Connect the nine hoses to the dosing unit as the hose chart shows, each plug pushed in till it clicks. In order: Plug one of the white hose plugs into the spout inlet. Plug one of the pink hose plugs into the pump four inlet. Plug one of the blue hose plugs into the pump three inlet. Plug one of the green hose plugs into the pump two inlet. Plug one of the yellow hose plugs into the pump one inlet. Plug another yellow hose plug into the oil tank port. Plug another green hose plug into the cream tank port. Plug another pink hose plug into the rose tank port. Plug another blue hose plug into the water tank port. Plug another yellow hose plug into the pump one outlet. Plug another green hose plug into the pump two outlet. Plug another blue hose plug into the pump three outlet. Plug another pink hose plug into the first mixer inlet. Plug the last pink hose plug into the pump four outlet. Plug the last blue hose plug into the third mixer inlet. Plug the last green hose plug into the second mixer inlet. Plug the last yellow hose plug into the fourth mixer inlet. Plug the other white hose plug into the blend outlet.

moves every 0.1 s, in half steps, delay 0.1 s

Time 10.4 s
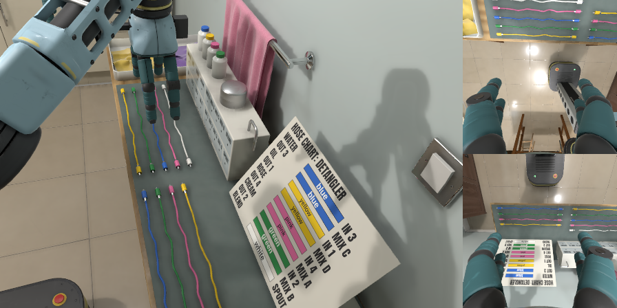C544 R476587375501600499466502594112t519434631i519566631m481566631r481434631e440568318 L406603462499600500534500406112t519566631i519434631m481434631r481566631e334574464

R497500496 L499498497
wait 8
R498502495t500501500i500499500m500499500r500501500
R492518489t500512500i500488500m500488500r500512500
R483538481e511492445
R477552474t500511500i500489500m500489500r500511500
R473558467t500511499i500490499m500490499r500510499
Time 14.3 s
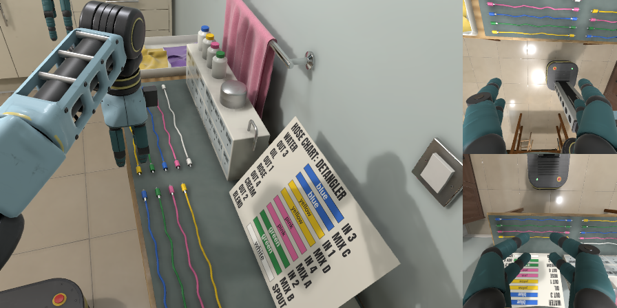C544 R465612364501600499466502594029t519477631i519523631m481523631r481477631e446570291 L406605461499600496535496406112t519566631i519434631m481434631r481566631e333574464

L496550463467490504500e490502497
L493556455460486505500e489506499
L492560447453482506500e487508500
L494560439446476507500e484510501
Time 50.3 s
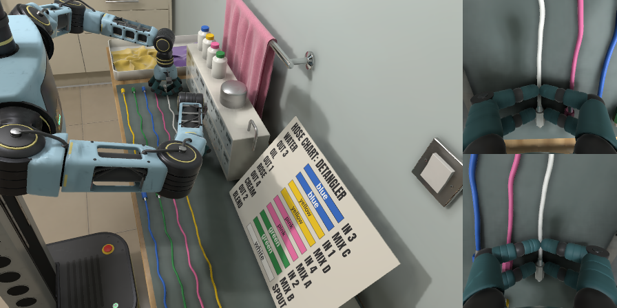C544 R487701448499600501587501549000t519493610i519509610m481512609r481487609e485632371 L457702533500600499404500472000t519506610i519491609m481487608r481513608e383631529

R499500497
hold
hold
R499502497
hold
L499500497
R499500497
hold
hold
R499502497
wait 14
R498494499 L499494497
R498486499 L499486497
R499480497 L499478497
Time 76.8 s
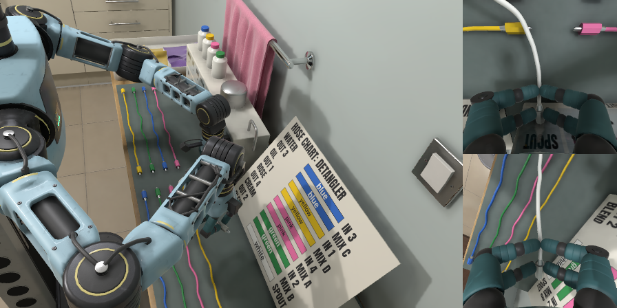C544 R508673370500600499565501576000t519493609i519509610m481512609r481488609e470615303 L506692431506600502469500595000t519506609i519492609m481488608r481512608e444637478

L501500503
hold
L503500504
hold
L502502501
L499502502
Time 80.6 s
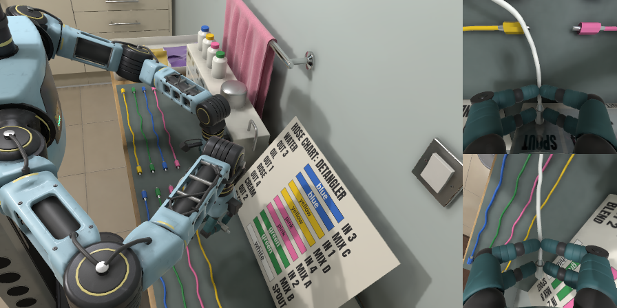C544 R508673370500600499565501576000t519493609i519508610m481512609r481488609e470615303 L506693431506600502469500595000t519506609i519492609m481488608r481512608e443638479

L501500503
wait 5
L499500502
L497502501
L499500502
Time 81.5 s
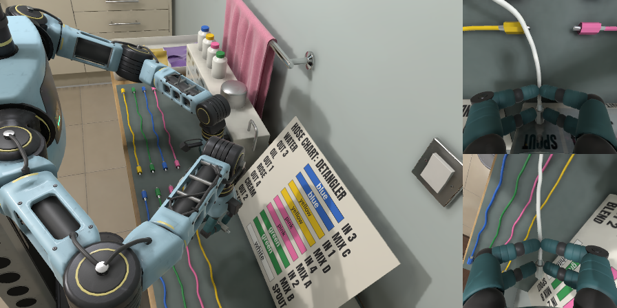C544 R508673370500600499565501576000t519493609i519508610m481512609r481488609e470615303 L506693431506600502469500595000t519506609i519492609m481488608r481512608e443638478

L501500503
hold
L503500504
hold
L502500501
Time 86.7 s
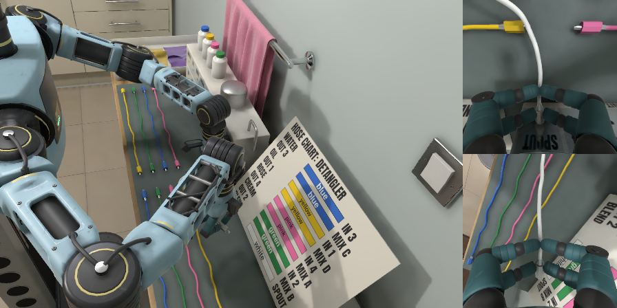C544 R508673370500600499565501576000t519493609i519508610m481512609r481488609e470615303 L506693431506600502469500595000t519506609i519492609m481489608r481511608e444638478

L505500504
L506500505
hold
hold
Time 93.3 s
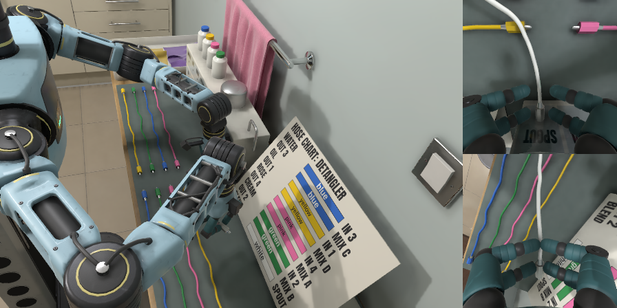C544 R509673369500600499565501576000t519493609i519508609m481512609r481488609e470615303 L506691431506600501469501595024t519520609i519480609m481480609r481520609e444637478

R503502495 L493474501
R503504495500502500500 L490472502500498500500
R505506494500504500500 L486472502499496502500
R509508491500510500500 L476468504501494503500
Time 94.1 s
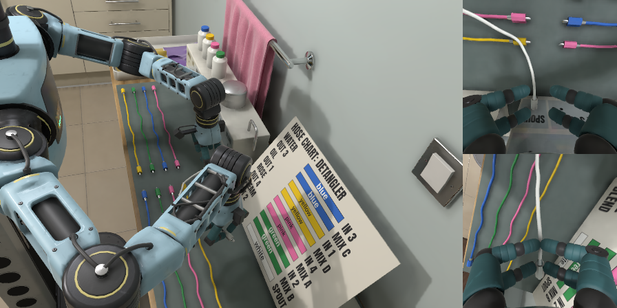C544 R512676366499600499571502570000t519493609i519508609m481512609r481488609e470616302 L500680432505600502463500593024t519520609i519480609m481480609r481520609e443636483

R512516484501522498500 L453478529499478502500e484500539
R510514485499518497500 L455486534498476504500e483490545
R508514484498516499500 L457494539500476504500
R505514485500514500500 L460498547498474504500
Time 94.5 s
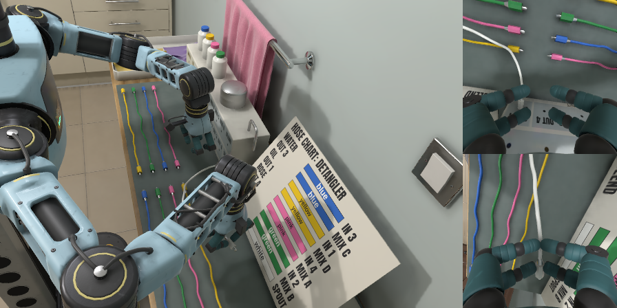C544 R514679363499600499579501561000t519493609i519508609m481512609r481488609e469616302 L492677437504600502451501587024t519520609i519480609m481480609r481520609e440636490

R507514486500512500500 L461498554499470502500e473490556
R505516485500512500500 L459498562499466502500e468484562
R505514485500512500500 L457500571499464502500
R504514487500512500500 L456502579498460504500
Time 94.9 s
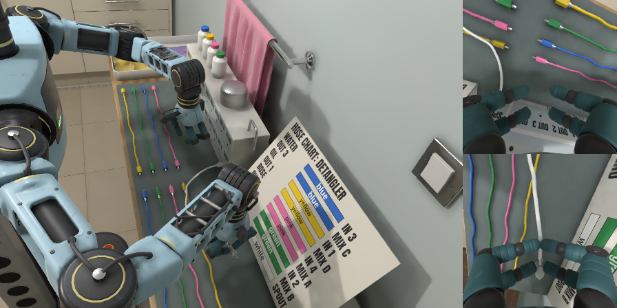C544 R516682361499600499584502554000t519493609i519508609m481512609r481488609e468617301 L486677446503600502437501577024t519520609i519480609m481480609r481520609e435634500

R506514487499512497500 L454504587498458504500
R506514487499510497500 L452504592501456503500
R506514487500510500500 L452506597501456503500
R504514487500510500500 L451506598501454503500
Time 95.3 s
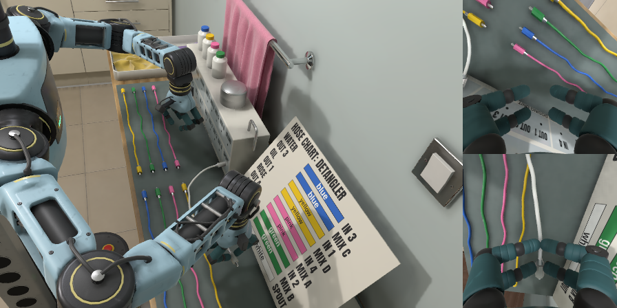C544 R517684358499600499587501549000t519493609i519508609m481512609r481488609e467618300 L478677461502600502419501559024t519520609i519480609m481480609r481520609e425635511

R503514488500510500500 L451506603499454502500
R503514488500508500500 L450504605499454502500e414482554
R503514490500508500500 L448504604499456502500
R503514490500508500500 L450506600499456502500
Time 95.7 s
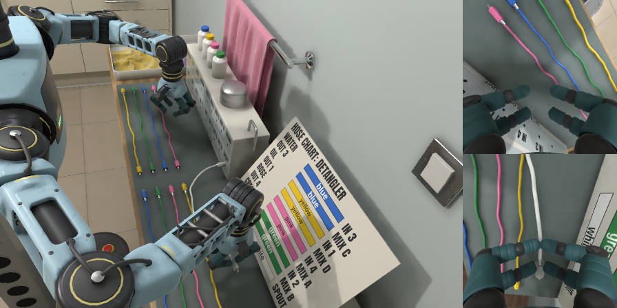C544 R518687356499600499590502544000t519493609i519508609m481512609r481488609e467618300 L470678478501600501407501536024t519520609i519480609m481480609r481520609e411634521

R503514490499508497500 L452508595499458502500
R502514492499506497500 L457508590500460500500
R500514491500506500500 L459508585500464500500
R499514493500506500500 L461508581500468500500
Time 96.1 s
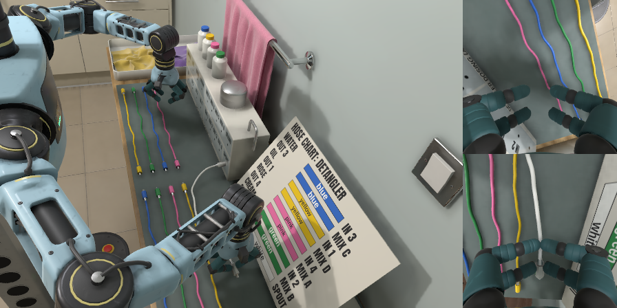C544 R519690355499600499592501540000t519493609i519508609m481512609r481488609e467618300 L462680494501600501401500511024t519520609i519480609m481480609r481520609e396630528

R501514494500506500500 L464508576499472502500
R502514496500506500500 L465508570500474500500
R501514498 L467512564500476500500
R499514497500504500500 L471514561500478500500
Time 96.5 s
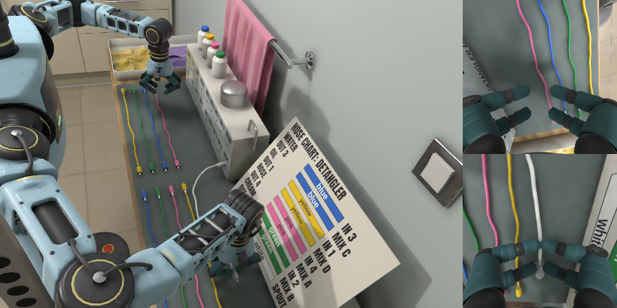C544 R519692354499600499593502537000t519493609i519508609m481512609r481488609e467619300 L456681507500600500400500494024t519520609i519480609m481480609r481520609e385626530

R499512497501504498500 L473518556500480500500
R500512496501504498500 L475518552500482500500
R499512497500504500500 L478520547500484500500
R499512497 L479520543500486500500
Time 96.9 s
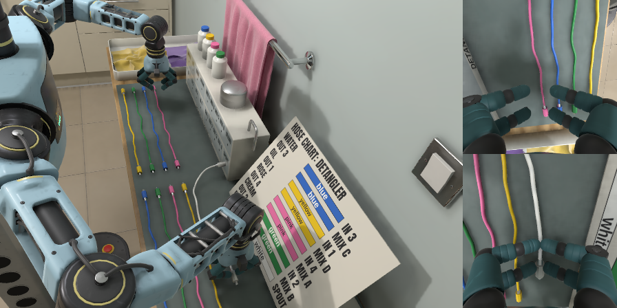C544 R520695353499600499594501534000t519493609i519508609m481512609r481488609e467620300 L452684516500600500402500482024t519520609i519480609m481480609r481520609e378623531

R498512499500502500500 L481520540500488500500
R499510497 L483520536500490500500
R497510496500502500500 L484518532500490500500
R497508496500502500500 L486516529500490500500
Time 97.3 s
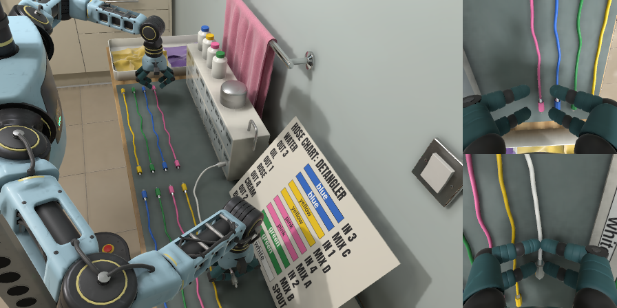C544 R520697353499600499594501533000t519493609i519508609m481512609r481488609e467620301 L449688523500600499403500475024t519520609i519480609m481480609r481520609e374621531

R498508499 L487516527500490500500
R498508499500502500500 L488514525500492500500
R498508499 L489512523500492500500
R499508497 L491510518
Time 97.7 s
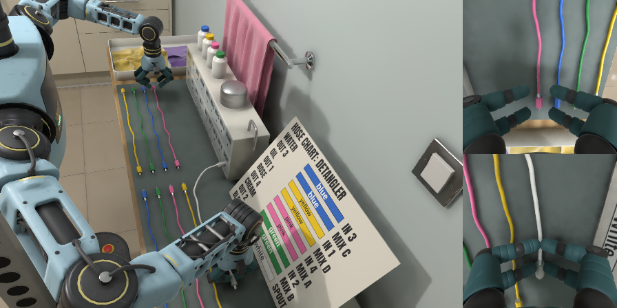C544 R520699353498600499595502532000t519493609i519508609m481512609r481488609e467621301 L447691528500600499405500470024t519520609i519480609m481480609r481520609e373621530

R499508497
R498506499 L496502503
R498506499
hold
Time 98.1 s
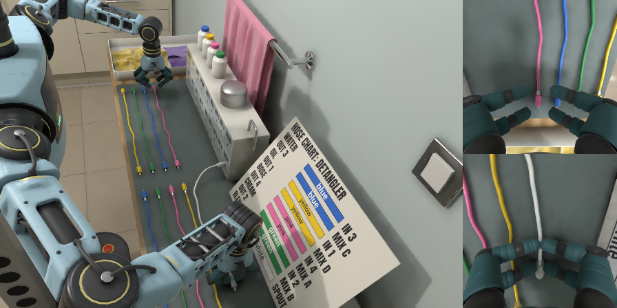C544 R520700353498600499595502532000t519493609i519508609m481512609r481488609e468621301 L447692530500600499405500468024t519520609i519480609m481480609r481520609e372620530

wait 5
R499500497
L499500497
hold
hold
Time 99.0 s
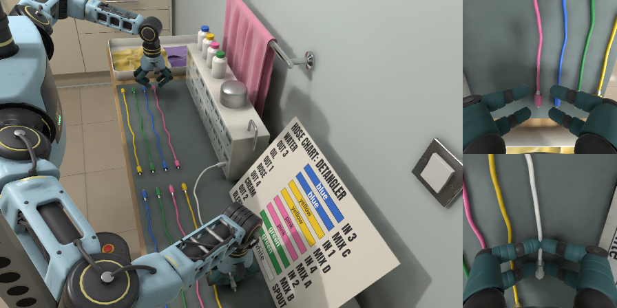C544 R520701352498600499595502532000t519493609i519508609m481512609r481488609e468621301 L447692530500600499405500468024t519520609i519480609m481480609r481520609e372620530

L498498499
hold
Rr500506496
Rt500501498i500497497m500497498r500503498 L501504498
Rt500493499i500505498m500503499r500497499 L501508498
R500500500t500490499i500511499m500507500r500493500 L504512497
Rt500488500i500512500m500508500r500492500 L504512497501500498500
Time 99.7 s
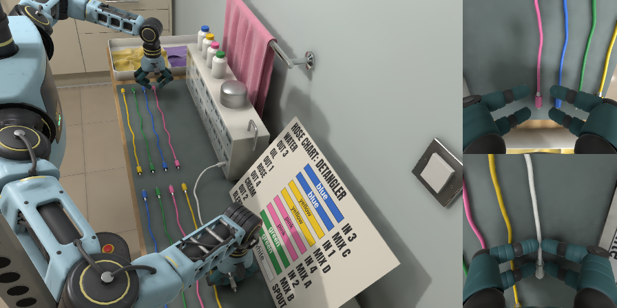C544 R520701352498600499595502532004t519490609i519510608m481513609r481486608e468621301 L447693530500600499405500468024t519520609i519480609m481480609r481520609e373621530

Rr500494501 L504512497
R498500499i500504501r500497501 L503512499
Rt500499500m500501500 L503512499
L503512499
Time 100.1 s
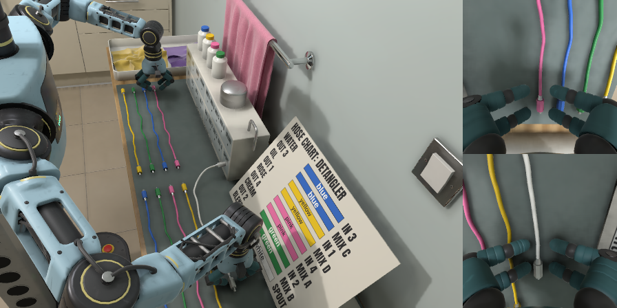C544 R520701352498600499595502532024t519480609i519520609m481520609r481480609e468621301 L448695529501600499405500468024t519520609i519480609m481480609r481520609e373622530

L501512498
L501512498
L498512499
L498512499
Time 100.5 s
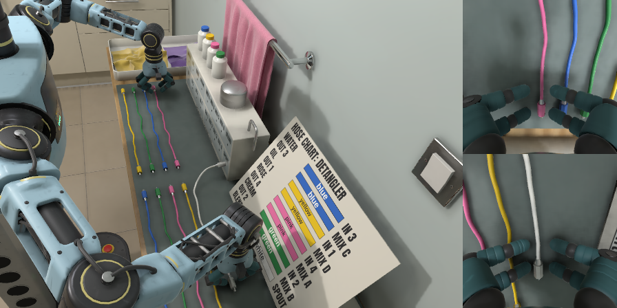C544 R520701352498600499595502532024t519480609i519520609m481520609r481480609e468621301 L448697529501600499405500468024t519520609i519480609m481480609r481520609e374623530

L497514501
L498514499
R498494499 L500512500
R498490499 L501510498
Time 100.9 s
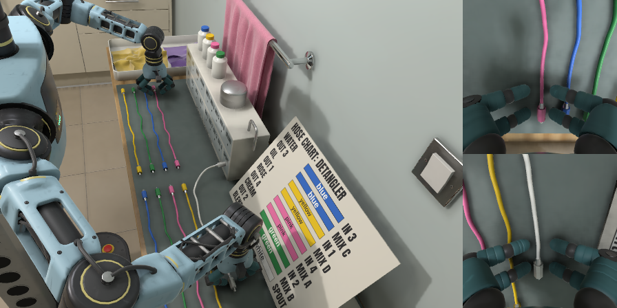C544 R520701352498600499595502532024t519480609i519520609m481520609r481480609e468621301 L448700529501600499405500468024t519520609i519480609m481480609r481520609e375624530

R498486499 L498508499
R498486499 L496506498
R498486499 L496504498
R500484500 L498504499
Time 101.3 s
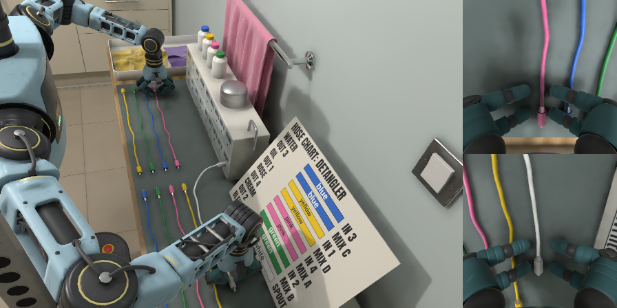C544 R520699352499600499595502532024t519480609i519520609m481520609r481480609e467621301 L448701529501600499405500468024t519520609i519480609m481480609r481520609e375624530

R500484500 L498504499
R498484499 L498504499
R498486499 L498504499
R497486501 L498506499
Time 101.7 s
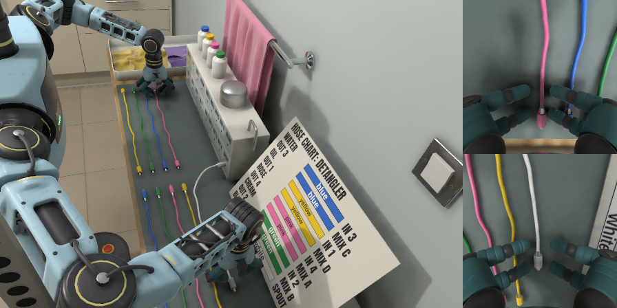C544 R520696352499600499595502532024t519480609i519520609m481520609r481480609e467620300 L448702529501600499405500468024t519520609i519480609m481480609r481519608e375625530

R498502499 L498498499r500501501
hold
R498508499 Lr500501502
hold
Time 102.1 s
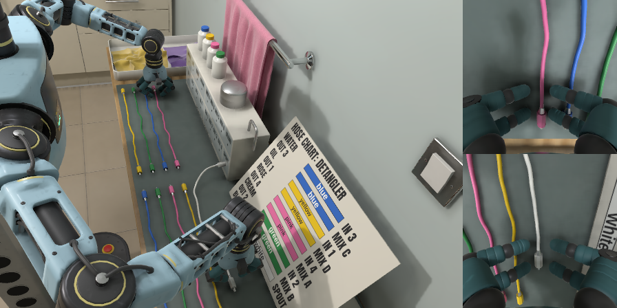C544 R520696352498600499595502532024t519480609i519520609m481520609r481480609e467620300 L448702529500600499405500468024t519520609i519480609m481480609r481520609e375625530

hold
Lr500501501
hold
Lt500499500i500501500m500501500r500499501
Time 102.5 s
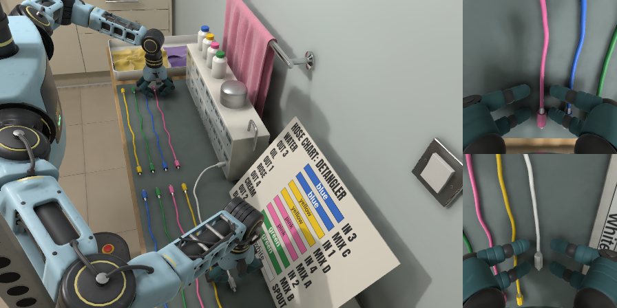C544 R520696352498600499595502532024t519480609i519520609m481520609r481480609e467620300 L448702529500600499405500468024t519520609i519480609m481480609r481520609e375625530

Lt500495500i500505500m500505500r500495500
Lt500495500
Lt500495500i500505500m500505500r500495500
Lt500495500i500505500m500505500r500495500
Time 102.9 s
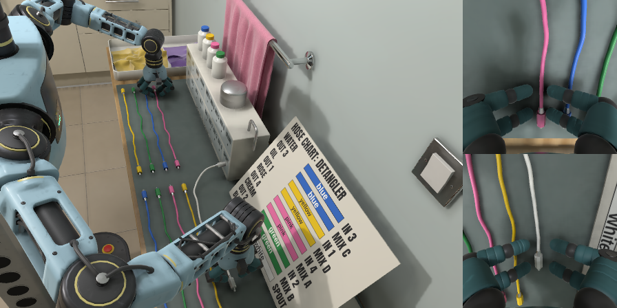C544 R520697352498600499595502532024t519480609i519520609m481520609r481480609e467620300 L448702529500600499405500468015t519516609i519484609m481484609r481516609e375625530

Lt500495500i500505500m500505500r500495500
Lt500495500i500505500m500505500r500501500
Lt500495500i500505500m500499500
Lt500495500i500505500m500499499
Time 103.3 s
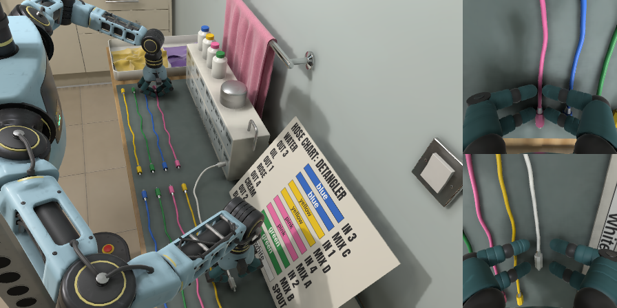C544 R520696352498600499595502532024t519480609i519520609m481520609r481480609e467620300 L448702529501600499405500468004t519510609i519489609m481488610r481514610e375625530

Lt500495500i500505500
Lt500495500i500505500
L498502499t500494499i500506499
Lt500497497i500503497m500503499r500497499
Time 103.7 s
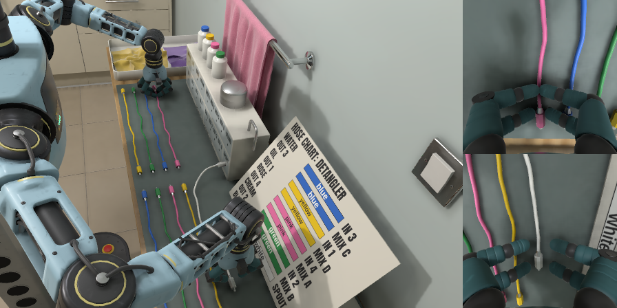C544 R520696352498600499595502532024t519480609i519520609m481520609r481480609e467620300 L448702529501600499405500468000t519506611i519492611m481486609r481515609e375625530

Lt500496496i500506495m500506498r500494498
Li500507495
L498500499r500496498
Lm500504498
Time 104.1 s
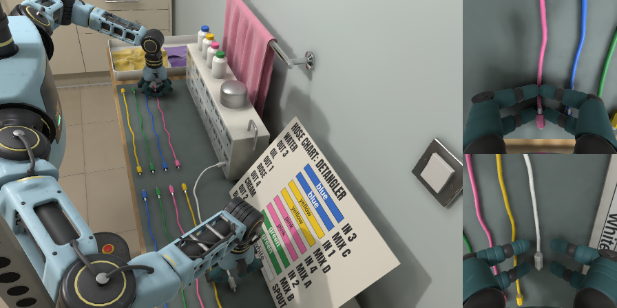C544 R520697352498600499595502532024t519480609i519520609m481520609r481480609e467620300 L448702529501600499405500468000t519506610i519492610m481488609r481513609e375625530

hold
L498502499
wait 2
R500492500 L498492499
R500486500 L498482499
R498480499 L498476499
R498480499 L499474497
R498480499 L500476496
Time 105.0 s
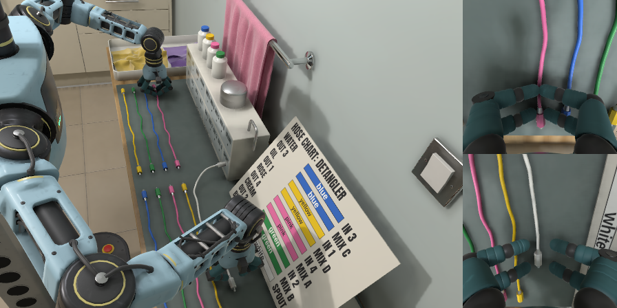C544 R520695352498600499595502532024t519480609i519520609m481520609r481480609e467620300 L448700529501600499405500468000t519506610i519492610m481488609r481513609e375624530

R497482501 L503480495
R495482502 L503482493500502500500
R495480502 L506480492500506500500
R491478505 L509480486500512500500
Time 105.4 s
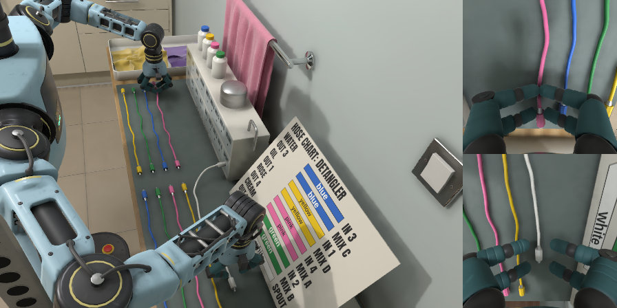C544 R520692353498600499595502532024t519480609i519520609m481520609r481480609e466619300 L449696528501600499405500469000t519506610i519492610m481488609r481513609e374623530

R488478506500498500500 L510478483500518500500
R483478507 L515480478500524500500
R478478509500498500500 L520480476500528500500
R474478512 L524482474500534500500
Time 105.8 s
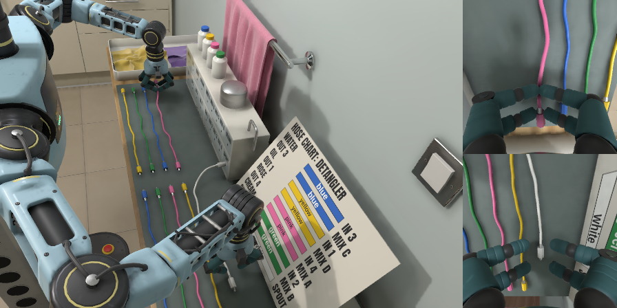C544 R518688353499600499595502533024t519480609i519520609m481520609r481480609e466618299 L451693526501600499403501478000t519506610i519492610m481488609r481513609e376623530

R473476514500498500500 L525482472502538501500
R473476516 L524484469502542501500
R472476517 L525488466503542499500
R472478517 L524494465501542498500
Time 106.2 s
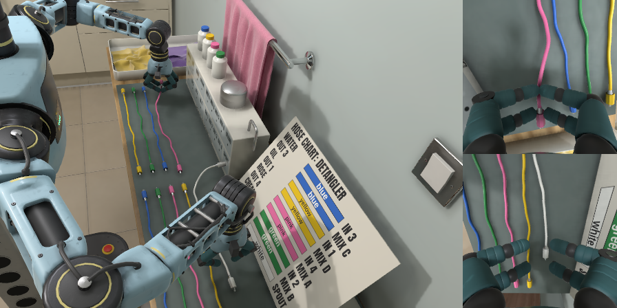C544 R514684356499600499594501534024t519480609i519520609m481520609r481480609e464617298 L455690522500600500400500499000t519506610i519492610m481488609r481513609e380625530

R473480516500500500500 L522498464501542498500
R474480517 L517500464503544499500
R473478516 L518500462503544499500
R473478516 L517500464503544499500
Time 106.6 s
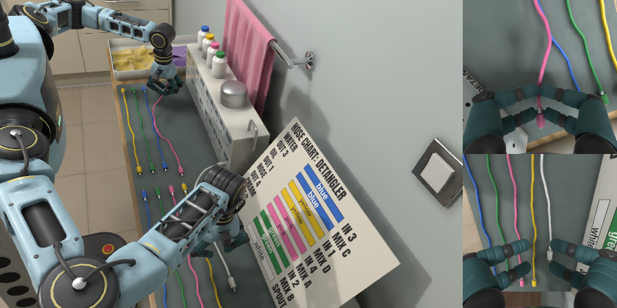C544 R510681359499600499594501534024t519480609i519520609m481520609r481480609e464617297 L459689516501600501403501524000t519506610i519492610m481488609r481513609e384628530

R472478517 L517500464501546498500
R473480518 L515500463501546498500
R473482518 L515500463501546498500
R474484517 L515502465501544498500
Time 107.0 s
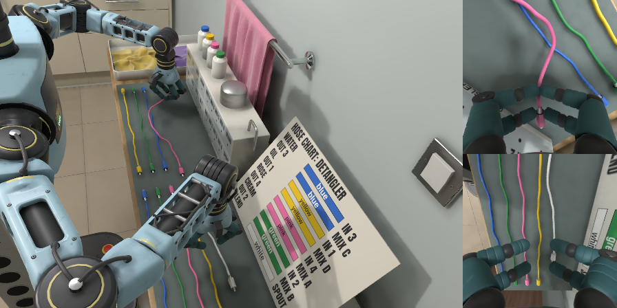C544 R505677362499600499594501534024t519480609i519520609m481520609r481480609e463616297 L462690510502600501413501550000t519506610i519492610m481488609r481513609e388630529

R474484517 L516502468501544498500
R475486515 L515502469501542498500
R475486515 L515502469503540499500
R477488516 L514502471503538499500
